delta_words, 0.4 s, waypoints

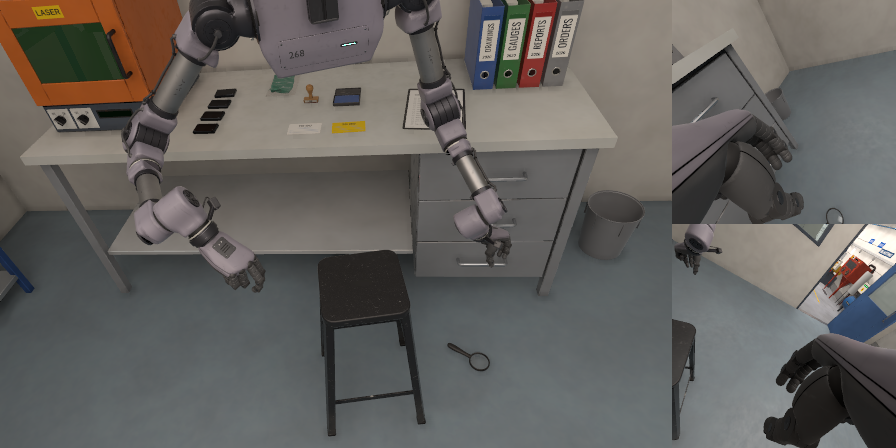R -271 762 672, 0 100 0, 89 0 -45, 38, tips 15 20 124, 23 73 126, 5 74 126, -11 40 66, -27 38 60. L 391 1039 943, 9 99 -11, -76 0 -65, 36, tips 15 -21 125, 23 -72 125, 5 -72 125, -11 -40 66, -27 -38 59. Base. Camera 1773, -6 67 74, 100 9 0

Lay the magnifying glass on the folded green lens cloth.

R down 7 close 1i500501500m500500500r500501500l500501500 L left 6 down 50 away 125 tipaway 4 tipleft 3 open 1t500500500i500499500r500500500l500500499 B500500500
